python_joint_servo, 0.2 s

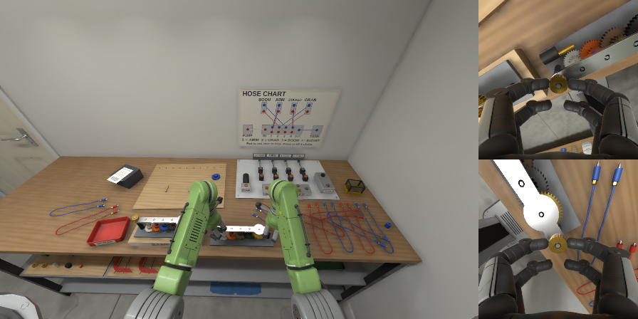R joints -10 -9 51 75 108 161 146, 478 -129 83, 0 0 -100, 88 -47 0, 23, tips 19 -20 131, 18 19 131, -18 16 130, -18 -17 131. L joints -10 -25 83 50 129 136 -159, 468 131 83, 0 0 -100, -47 -88 0, 23, tips 19 20 130, 18 -19 131, -18 -17 130, -18 17 130. Torso joints 766. Base. Camera 118 3 764, 77 3 -63, 3 -100 0
right.servo_j([-0.172, -0.153, 0.897, 1.307, 1.886, 2.815, 2.551])
right.gripper.move(0.023)
right.move_thumb(0.019, -0.020, 0.131)
right.move_index(0.018, 0.019, 0.131)
right.move_middle(-0.018, 0.016, 0.130)
right.move_ring(-0.018, -0.017, 0.131)
left.servo_j([-0.169, -0.444, 1.448, 0.864, 2.252, 2.375, -2.783])
left.gripper.move(0.023)
left.move_thumb(0.019, 0.020, 0.130)
left.move_index(0.018, -0.019, 0.131)
left.move_middle(-0.018, -0.017, 0.130)
left.move_ring(-0.018, 0.017, 0.130)
torso.move(0.766)
base.move(0.000, 0.000, 0.000)

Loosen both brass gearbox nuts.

right.servo_j([-0.166, -0.160, 0.935, 1.262, 1.930, 2.767, 2.353])
right.gripper.move(0.005)
right.move_thumb(0.019, -0.015, 0.128)
right.move_index(0.018, 0.010, 0.126)
right.move_middle(-0.018, 0.010, 0.126)
right.move_ring(-0.018, -0.011, 0.127)
left.servo_j([-0.181, -0.435, 1.408, 0.912, 2.229, 2.408, -2.559])
left.gripper.move(0.005)
left.move_thumb(0.019, 0.016, 0.127)
left.move_index(0.018, -0.011, 0.126)
left.move_middle(-0.018, -0.011, 0.126)
left.move_ring(-0.018, 0.010, 0.126)
